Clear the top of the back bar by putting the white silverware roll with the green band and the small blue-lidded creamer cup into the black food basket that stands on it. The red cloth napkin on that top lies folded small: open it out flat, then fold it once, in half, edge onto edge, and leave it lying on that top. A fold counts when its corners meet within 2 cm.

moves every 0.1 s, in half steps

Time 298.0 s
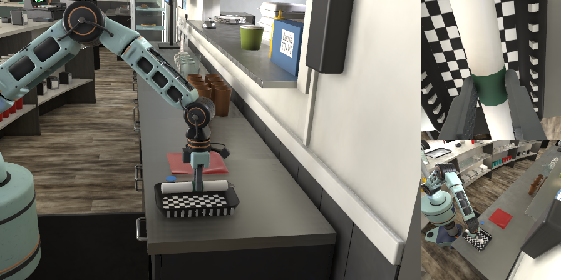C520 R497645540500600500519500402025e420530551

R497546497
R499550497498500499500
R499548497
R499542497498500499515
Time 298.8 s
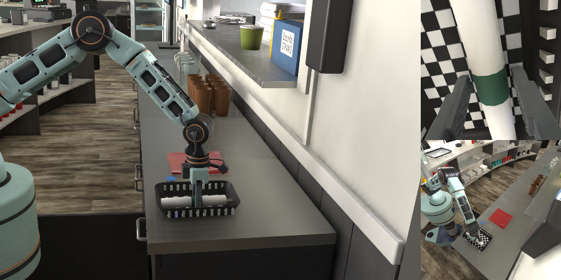C520 R496656539500600500519500402040e424535552

hold
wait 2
R499478502
R497456503500500500505
R489426515
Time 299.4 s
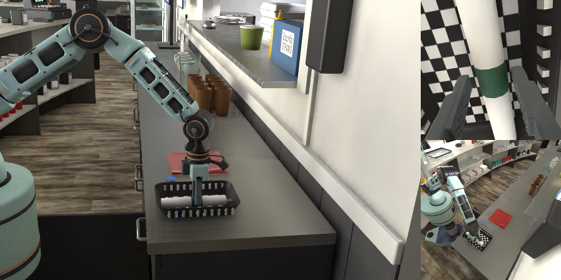C520 R496652539500600500520500402040e423534552

R477414533500500500507
R457434569
R437466599500500500504
R425494622
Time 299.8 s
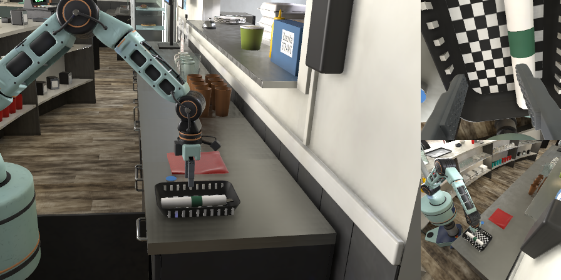C520 R489642551501600500520500402050e415525556

R420506629
R422508623
R430510611
R444508589
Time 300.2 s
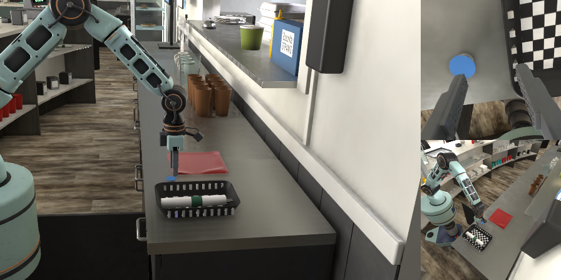C520 R476644571501600500519500402050e406521565

R459506565501500503503
R475502537
hold
R496500505500500500500
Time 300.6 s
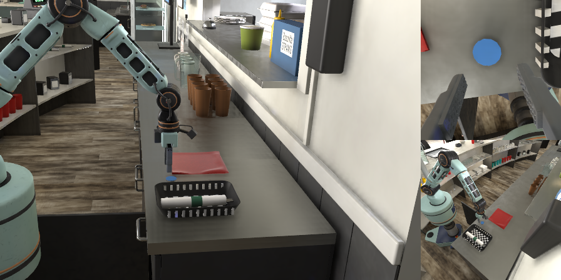C520 R472644577500600500520500402053e403520569

hold
hold
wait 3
R506516502e509512510
R512534503e520524515
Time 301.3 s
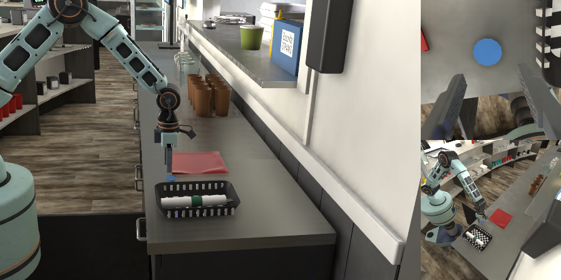C520 R472645577500600500520500402053e403521569

R514554504
R513562506
R507560503
R504550502
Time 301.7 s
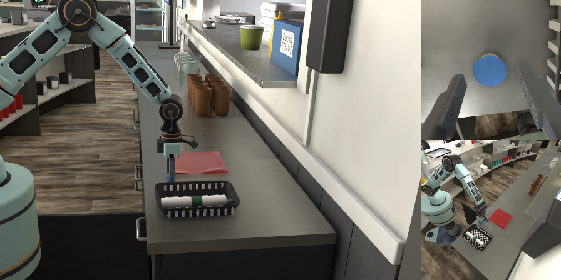C520 R474654578500600500520500402053e408527572

R502532501
R500516500
hold
R498500499500500500475
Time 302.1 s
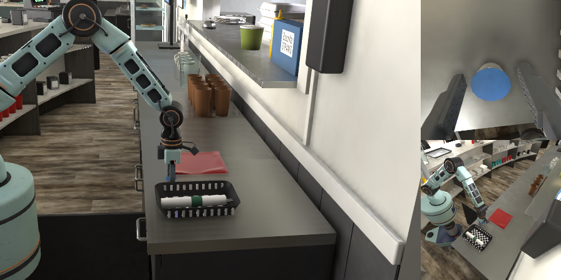C520 R475659578500600500520500402053e410529573

hold
hold
hold
hold
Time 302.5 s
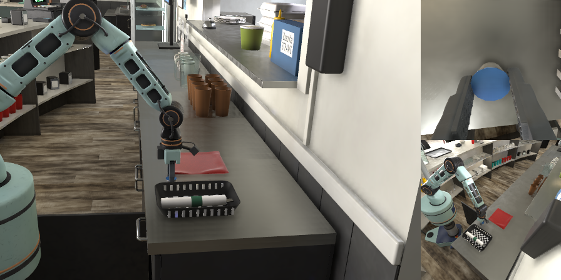C520 R474659578500600500520500402033e410529573

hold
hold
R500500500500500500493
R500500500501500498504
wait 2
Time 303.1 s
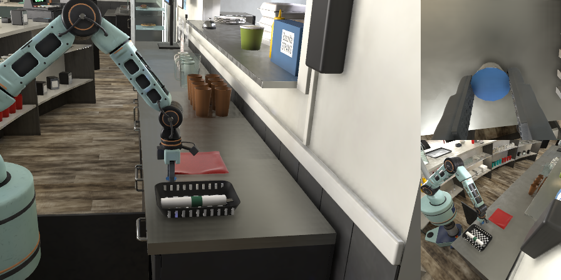C520 R474659578500600500520500402032e410529573

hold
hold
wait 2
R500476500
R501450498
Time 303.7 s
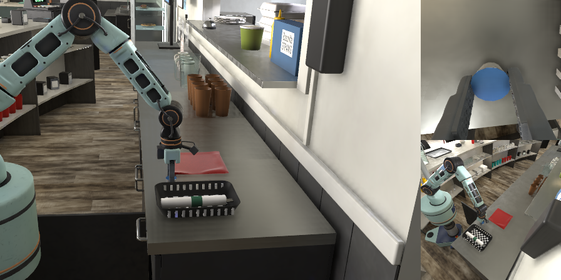C520 R474658578501600500520500402033e410529572

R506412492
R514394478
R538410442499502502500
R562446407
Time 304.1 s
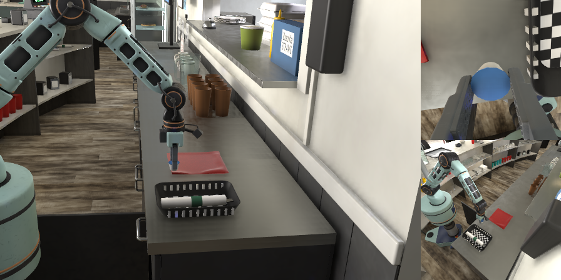C520 R478642573501600500519500402034e405522569

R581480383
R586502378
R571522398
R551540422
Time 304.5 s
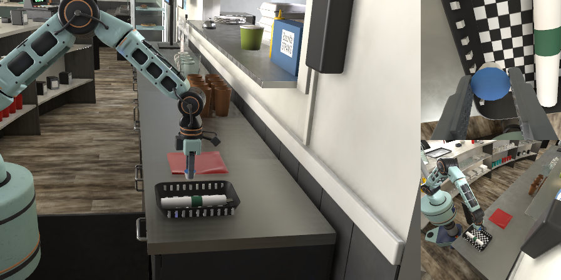C520 R491643555499600500519500402034e414526560

R531560454
R514570478
R504570491
R501560498500500500510
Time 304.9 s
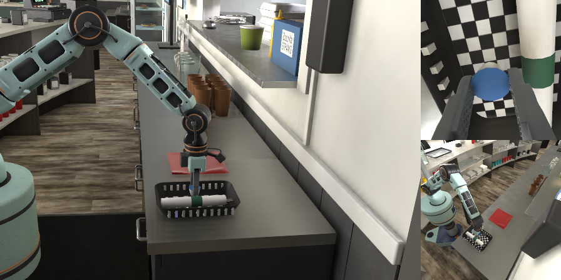C520 R494654550500600500519500402033e421533557

R500540500
hold
hold
hold
hold
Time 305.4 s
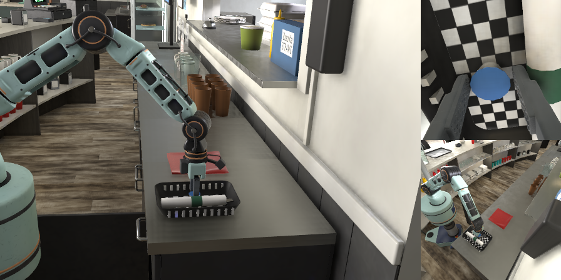C520 R494658550499600500519500402043e423536558

R498476499
R498450504
R500416520500494500503
R500402546500488500509e459458519
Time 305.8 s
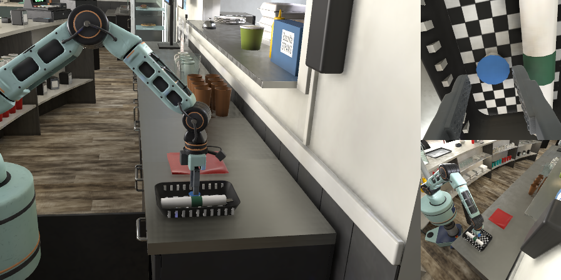C520 R494649552500600500520500402043e420532557

R500424590500474500500e463472536
R498462630500462500516
R498496656500454500500
R500512666500452500508
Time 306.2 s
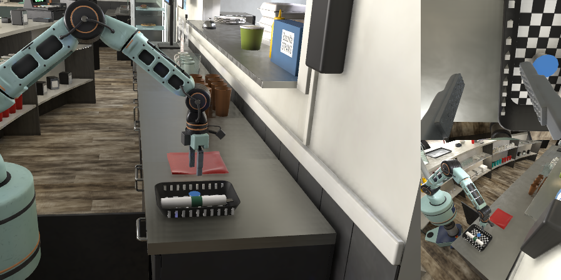C520 R494642573500600500540500408063e415530564

R499516668500450500500
R498516669500450500507
R498516669501450498500
R498516669503452499506
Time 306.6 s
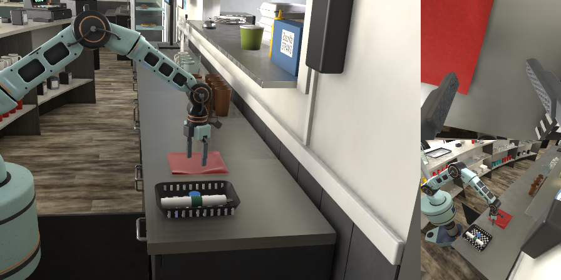C520 R494645597500600500562500421073e416537575

R497516662503452499500
R498520650500456500500
R498536615500466500500
R499552578501478498500
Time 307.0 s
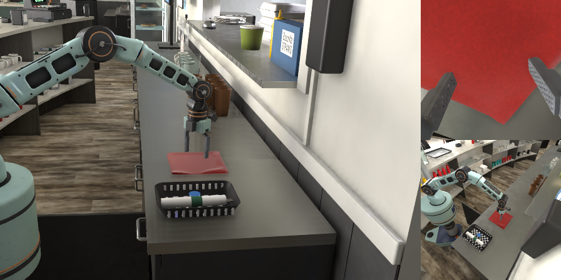C520 R493650624500600500581500441079e417548585

R498556539
R500550515
R500530504
R500516500
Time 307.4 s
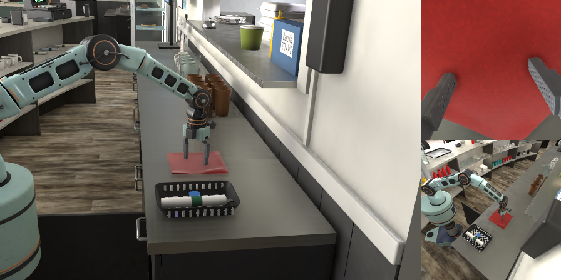C520 R493657628500600500582500443079e419554587

hold
hold
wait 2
R500500500
R500502500
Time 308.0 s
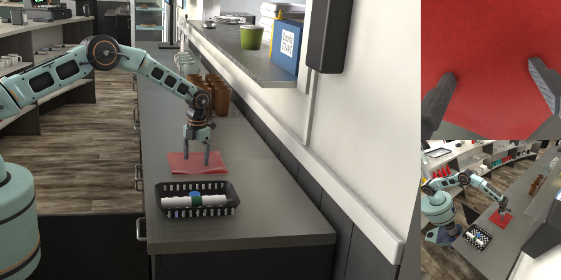C520 R493658627501600500582500443079e419554587

R500506500
R500508500
R500510500
R500498500
hold
